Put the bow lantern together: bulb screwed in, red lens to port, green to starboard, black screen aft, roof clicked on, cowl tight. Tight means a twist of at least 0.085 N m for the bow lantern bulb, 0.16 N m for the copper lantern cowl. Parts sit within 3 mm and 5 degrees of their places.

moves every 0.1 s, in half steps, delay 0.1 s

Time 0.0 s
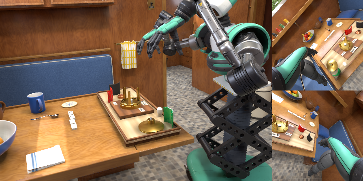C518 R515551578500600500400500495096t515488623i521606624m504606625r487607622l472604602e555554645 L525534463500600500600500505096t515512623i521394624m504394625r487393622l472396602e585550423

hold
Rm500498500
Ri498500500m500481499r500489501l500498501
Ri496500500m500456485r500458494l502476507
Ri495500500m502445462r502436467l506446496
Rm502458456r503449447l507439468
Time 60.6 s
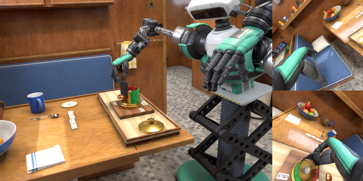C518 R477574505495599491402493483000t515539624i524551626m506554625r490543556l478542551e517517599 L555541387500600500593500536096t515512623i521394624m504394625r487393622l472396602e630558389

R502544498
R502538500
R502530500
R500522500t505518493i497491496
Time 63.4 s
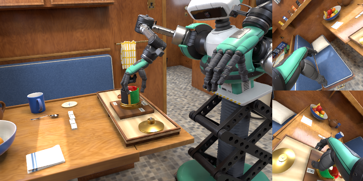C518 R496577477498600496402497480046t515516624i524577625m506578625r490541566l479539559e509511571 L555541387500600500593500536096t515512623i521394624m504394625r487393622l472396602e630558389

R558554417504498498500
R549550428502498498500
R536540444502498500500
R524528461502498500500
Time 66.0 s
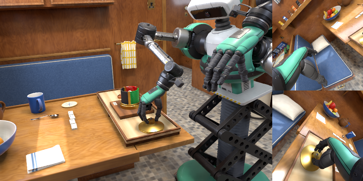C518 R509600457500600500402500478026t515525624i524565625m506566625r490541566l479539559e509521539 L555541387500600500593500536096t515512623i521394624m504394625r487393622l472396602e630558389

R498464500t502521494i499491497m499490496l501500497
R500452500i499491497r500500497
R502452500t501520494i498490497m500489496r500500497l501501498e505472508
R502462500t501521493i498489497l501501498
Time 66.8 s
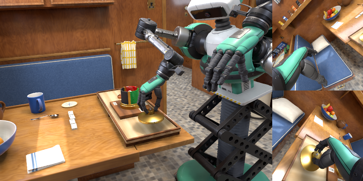C518 R510589457500600500402500478022t515528624i524565625m506564625r491540560l479540554e510516541 L555541387500600500593500536096t515512623i521394624m504394625r487393622l472396602e630558389

R500498502r500501498l500501498
R497492508500494500500
R494484517500490500500
R485470532500482500500r499501499l500501499
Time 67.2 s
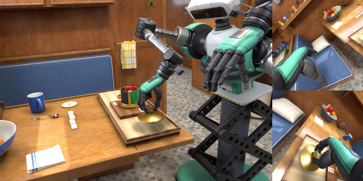C518 R509588458500600500403500476022t515528624i524565625m506564625r490541557l479541552e510515542 L555541387500600500593500536096t515512623i521394624m504394625r487393622l472396602e630558389

R481460544500474500500
R472446559500464500500
R467436572500458500500r500501499e503480626
R465432582500452498500e513490643
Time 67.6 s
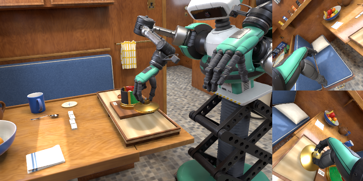C518 R504578469500600501412500453022t515528624i524565625m506564625r490542556l478542551e509511564 L555541387500600500593500536096t515512623i521394624m504394625r487393622l472396602e630558389

R463436588500448498500e526500646
R462452595500444500500
R458466597500442500500
R460488599502442500500
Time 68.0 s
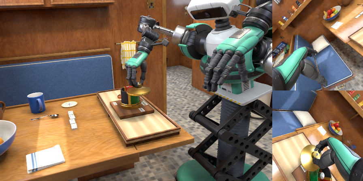C518 R496567488500600500436500423022t515528624i524565625m506564625r490543556l478542551e515515593 L555541387500600500593500536096t515512623i521394624m504394625r487393622l472396602e630558389

R460504595502444500500
R464514580500450500500
R469516564500460498500
R477514545500472500500
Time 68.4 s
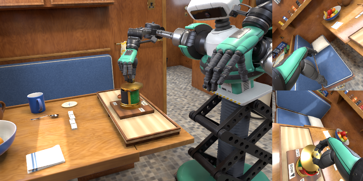C518 R489569504500600500463500407022t515528624i524565625m506564625r490543556l478542551e521522606 L555541387500600500593500536096t515512623i521394624m504394625r487393622l472396602e630558389

R485508528500480500500
R494504515
Re502494502
hold
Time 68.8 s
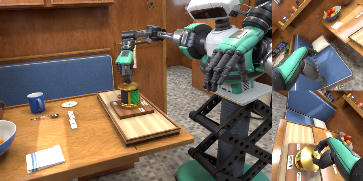C518 R486571509500600500475500403022t515528624i524565625m506564625r490543556l478542551e524526610 L555541387500600500593500536096t515512623i521394624m504394625r487393622l472396602e630558389

hold
R502502500
R502506500
R502510500
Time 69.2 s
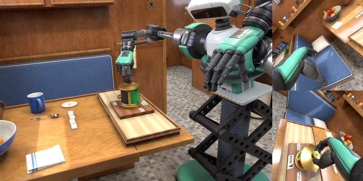C518 R486571509500600500474500403022t515528624i524565625m506564625r490543556l478542551e524525610 L555541387500600500593500536096t515512623i521394624m504394625r487393622l472396602e630558389

R500510498
R500510498t500521494r500501500
R500510498
R502510500
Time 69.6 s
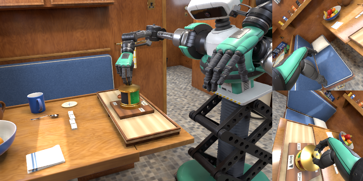C518 R486574509500600500474500403022t514528624i524564625m506564625r490543556l478542551e524526610 L555541387500600500593500536096t515512623i521394624m504394625r487393622l472396602e630558389

R500510500
hold
R500508500
R498508500
hold
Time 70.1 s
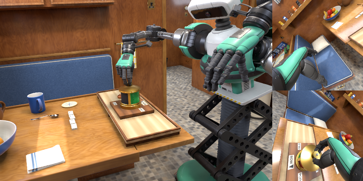C518 R487574509500600500474500403022t514527624i524564625m506564625r490543556l478542551e524526610 L555541387500600500593500536096t515512623i521394624m504394625r487393622l472396602e630558389

hold
R498502500
R498498500
R498496500
R500494500t502522493i499491497
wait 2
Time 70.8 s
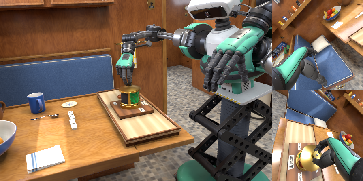C518 R487574509500600500474500403022t514527624i524564625m506564625r490543556l478542551e524526610 L555541387500600500593500536096t515512623i521394624m504394625r487393622l472396602e630558389

R500498500t501512497i499495499m500495498
R500500500t499500500i499500500m500499500
Rt500499500i500501500m500501500
Rt500499500i500502500m500502500
Rt500499500i500502500m500502500
Rt500498500i500503500m500503500
Rt500492500i500508500m500509500r500498503l500499503
Rt500491500i500510500m500511500r500497504
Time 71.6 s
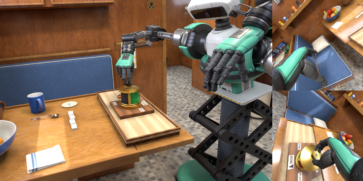C518 R487574509500600500474500403029t515523625i524568625m506568626r490543556l478542551e524526610 L555541387500600500593500536096t515512623i521394624m504394625r487393622l472396602e630558389

Rt500493500r500498507l501498506
Rl500499503
Ri500502500r500499503l500500503
Rt501500500r500500502l500500502
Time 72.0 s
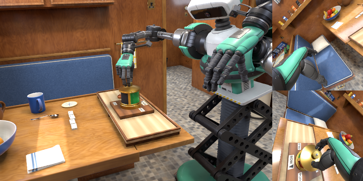C518 R487574509500600500474500403047t514515625i524577625m506578626r490540563l478540557e524526610 L555541387500600500593500536096t515512623i521394624m504394625r487393622l472396602e630558389

R500496500r500500502
R500490502r500500502
R499478506500496500500r500500502l500500501
R495468513500492500500
R491462527500484500500
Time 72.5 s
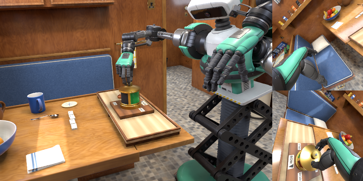C518 R487572509500600500475500403047t515516625i524578625m506578626r490540565l478540558e524526610 L555541387500600500593500536096t515512623i521394624m504394625r487393622l472396602e630558389

R487464544500476500500t500498500i500502500m500502500
R479474563500466500500t500492500i500508500m500508500l501499501
R474488575502458500500
R469512584502454500500
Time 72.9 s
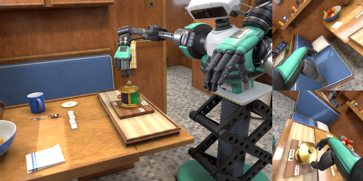C518 R483565519499600500495500400056t515511625i524582625m506582626r490540566l478539559e527527613 L555541387500600500593500536096t515512623i521394624m504394625r487393622l472396602e630558389

R467534586500452500500t500498500e505510508
R469562582500454498500
R470580576500456500500
R475594567502462500500
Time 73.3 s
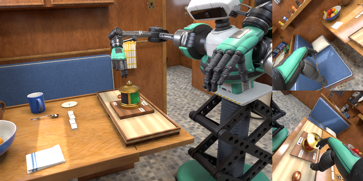C518 R477572534499600499523500403063t515508625i524585625m506586626r490540566l479539560e528529614 L555541387500600500593500536096t515512623i521394624m504394625r487393622l472396602e630558389

R480594560502466500500
R485582550502472500500
R490566539500476502500
R493548527500484502500
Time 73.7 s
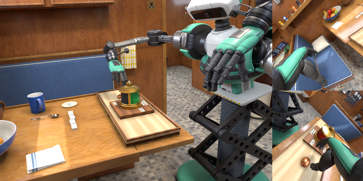C518 R473590547500600500546500411063t515508625i524586625m506586626r490540566l479539560e526534613 L555541387500600500593500536096t515512623i521394624m504394625r487393622l472396602e630558389

R496532517502490500500e491500491
R499514508502494500500
hold
hold
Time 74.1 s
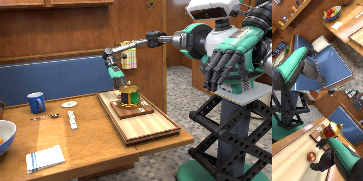C518 R472597551500600500554500416063t515508625i524586625m506586626r490540566l479539560e524535611 L555541387500600500593500536096t515512623i521394624m504394625r487393622l472396602e630558389

R500500500
hold
R500504500
R500508500
R500518500
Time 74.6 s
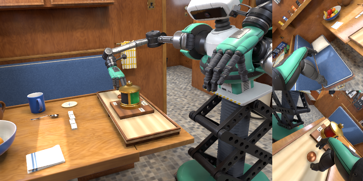C518 R472598551500600500554500416063t515508625i524586625m506586626r490540566l479539560e524535612 L555541387500600500593500536096t515512623i521394624m504394625r487393622l472396602e630558389

R500526500t500502500i500497500m500498500
R502530500t500504500i500494500m500495500
R500528500t500504500
R500522500t500504500i500495500m500495500
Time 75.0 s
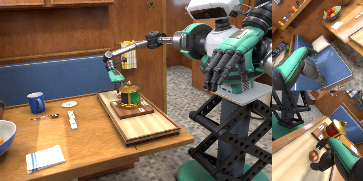C518 R472603551500600500554500416057t515510625i524582625m506583626r490540566l479539560e524536611 L555541387500600500593500536096t515512623i521394624m504394625r487393622l472396602e630558389

R500514500t500504500i500495500m500495500
R500508500t500504500i500495500m500495500
Rt500504500i500495500m500495500
R500502502t500504500i500495500m500495500
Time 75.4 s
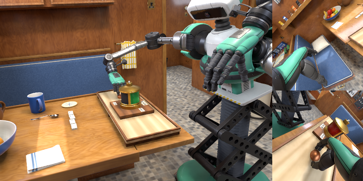C518 R472606551500600500554500416046t515515625i524575625m506577625r490540566l479539560e523537610 L555541387500600500593500536096t515512623i521394624m504394625r487393622l472396602e630558389

Rt500504500i500495500m500495500
Rt500505500i500496500m500495500
Rt500505500i500498500m500495500
R500500500t500500499i500501500m500495500
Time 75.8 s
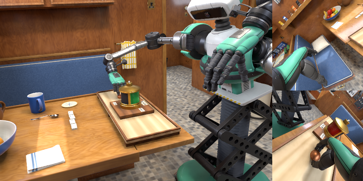C518 R472606551499600500554500416040t515517625i524571625m506572625r490540566l479539560e524537611 L555541387500600500593500536096t515512623i521394624m504394625r487393622l472396602e630558389

R500494500t500503500i499499500m500499500
R502482500t500507499i499497500m500498499r500500499l500500499
R502464500t501513498i499494499m500496498r500500497l500500497
R502450500t501514498m500494498l501500497
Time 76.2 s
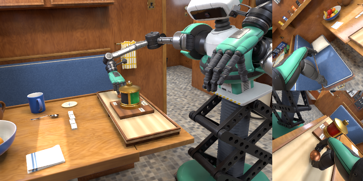C518 R472604551500600500554500416038t515518625i524571626m506571626r490540566l479539559e524537611 L555541387500600500593500536096t515512623i521394624m504394625r487393622l472396602e630558389

R500450498t501512498i499494499r500500497
R500460498t501513498i499493499m500493498r500500497l501501497
R498476500
Rr500500497
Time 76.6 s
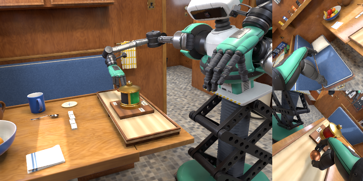C518 R472595551499600500554500416037t515519624i523571626m506571625r490540562l479540555e525535612 L555541387500600500593500536096t515512623i521394624m504394625r487393622l472396602e630558389

Rr500500497l500500498
hold
Rr500501497l500500498
R503492494500496500500
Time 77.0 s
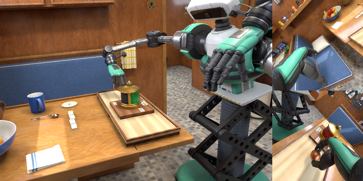C518 R471594551500600500554500416037t515519625i523571626m506571625r490540559l479540553e525535612 L555541387500600500593500536096t515512623i521394624m504394625r487393622l472396602e630558389

R505482487500488500500
R507466475500478500500r499501499l500501499e484486482
R512452464500468500500e477480472
R517434450500456500500e467472457
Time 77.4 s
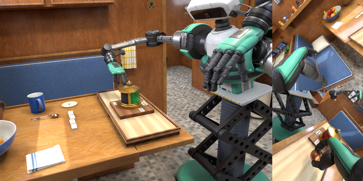C518 R473590548499600500563500422037t515519625i523571626m506571625r490541557l479541552e523534610 L555541387500600500593500536096t515512623i521394624m504394625r487393622l472396602e630558389

R522422439500446500500t500513498r500502499l500501499
R523418433500438500500
R525424431500434500500
R528438425500430500500
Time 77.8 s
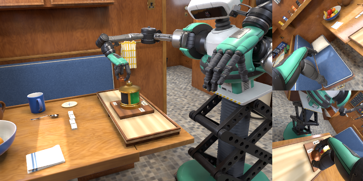C518 R477573533499600499591501458037t515519625i523570626m506571625r490543556l478542551e514527596 L555541387500600500593500536096t515512623i521394624m504394625r487393622l472396602e630558389

R531452418502428500500e464472407
R531472418502428498500e467480401
R528488423500430500500e476486408
R523502435500440500500e486486421
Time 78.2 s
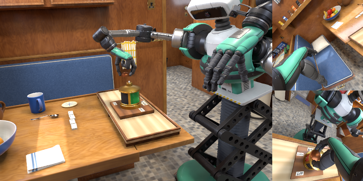C518 R483566519500600500600500502037t515519625i523570626m506571625r490543556l478542551e508524582 L555541387500600500593500536096t515512623i521394624m504394625r487393622l472396602e630558389

R517506448500452500500e495476434
R513508466500468500500e497480452
R508508479500480500500e499490470
Re499496486
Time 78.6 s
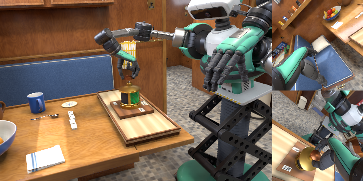C518 R486568509500600500595500532037t515519625i523570626m506571625r490543556l478542551e506520568 L555541387500600500593500536096t515512623i521394624m504394625r487393622l472396602e630558389

hold
hold
R502498500
Rt502513498
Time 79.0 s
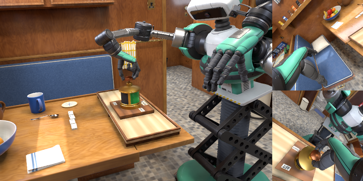C518 R486568508500600500594500534037t515519625i523570626m506571625r490543556l478542551e506519566 L555541387500600500593500536096t515512623i521394624m504394625r487393622l472396602e630558389

R502502500
R500504502
R500508502500498500500
R500510502
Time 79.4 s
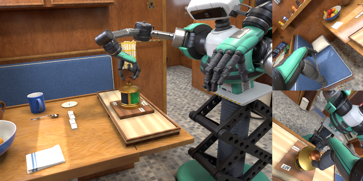C518 R486569508500600500594500534037t515519625i523570626m506570625r490543556l478542551e506520566 L555541387500600500593500536096t515512623i521394624m504394625r487393622l472396602e630558389

R502510502
R500510502
hold
hold
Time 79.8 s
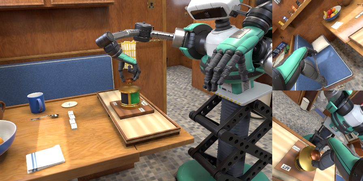C518 R486570508500600500594500535037t515519625i523570626m506570625r490543556l478542551e506521566 L555541387500600500593500536096t515512623i521394624m504394625r487393622l472396602e630558389

R500504500500530500500
R500504500500560500500
R500504500500590500500e509502561
R500504500500608500500
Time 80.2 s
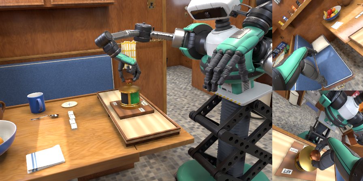C518 R487571508500600500600500509037t515519625i524570626m507570625r490543556l478542551e506522570 L555541387500600500593500536096t515512623i521394624m504394625r487393622l472396602e630558389

R500502500500620500500e527498600
R498502500498622500500
R498502500498622500500e545496606
R498502500498622500500
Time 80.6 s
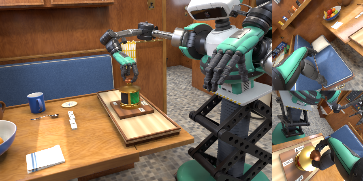C518 R487571509499600501567501426036t515519625i524570626m507570625r490543556l478542551e513521593 L555541387500600500593500536096t515512623i521394624m504394625r487393622l472396602e630558389

R498502500498620500500
R500502502498616500500e554490573
R500502502498608500500
R500502502498600500500
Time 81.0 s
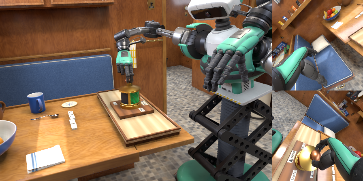C518 R487571509500600501493501400036t515519625i524570626m507571625r490543556l478542551e523519607 L555541387500600500593500536096t515512623i521394624m504394625r487393622l472396602e630558389

R500502502500596500500
R500504502500594500500
R500504500500594500500e493496493
R502504502500600500500e475506471
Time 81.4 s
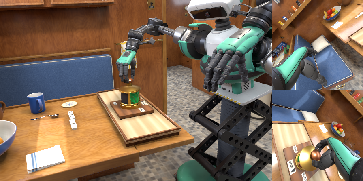C518 R487571508500600500439501421036t515519625i524570626m507571625r490543556l478542551e526516609 L555541387500600500593500536096t515512623i521394624m504394625r487393622l472396602e630558389

R500504502502612500500
R500502502502620500500
R502502500502622502500e453456398
R502502500502622502500e460452386
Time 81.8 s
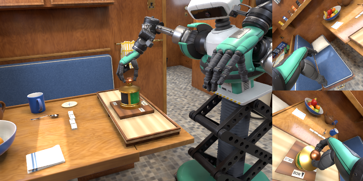C518 R487571508501600500401501486036t515519625i524571626m507571625r490543556l478542551e519514600 L555541387500600500593500536096t515512623i521394624m504394625r487393622l472396602e630558389

R502502502502622500500e469456381
R502502502502622500500e476470388
R502502502502620500500e490466388
R502502500502612500500e506456401
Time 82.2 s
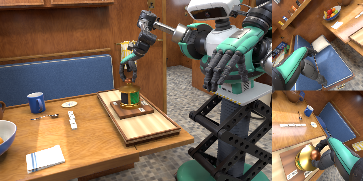C518 R487571508500600499424501565036t515519625i524571626m507571625r490543556l478542551e513506578 L555541387500600500593500536096t515512623i521394624m504394625r487393622l472396602e630558389

R502502500502602500500t501510498i500493498m499494498e511462416
R502502500502580500500t500505499i500497499m500497499e508480441
R502502500500558498500t500499500i500501500m500501500e506490461
R502502500500532498500
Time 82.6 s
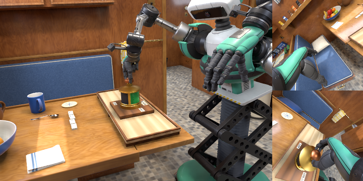C518 R487571508500600500479500598037t515519624i524571625m506571625r490543556l478542551e514499562 L555541387500600500593500536096t515512623i521394624m504394625r487393622l472396602e630558389

Rt500498500i499502500m500502500
R500500500500484500500t500498500i499502500m500502500e508486497
R500500500500456500500t500496500i500504500m500504500
R500498500500424500500t500497500i500506500m500505500r500498504l500498504
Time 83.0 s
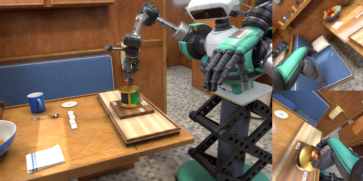C518 R487571508501600500475500597043t515516624i523574626m507575625r490543556l478542551e516496560 L555541387500600500593500536096t515512623i521394624m504394625r487393622l472396602e630558389

R500500500500400500500t500499500i500505500r500499503l500499503
R500498500498390500500i500502500r500498507l501498506
R500498500498386500500r500500504l501499503
R502498500498386502500r500500504l500500502
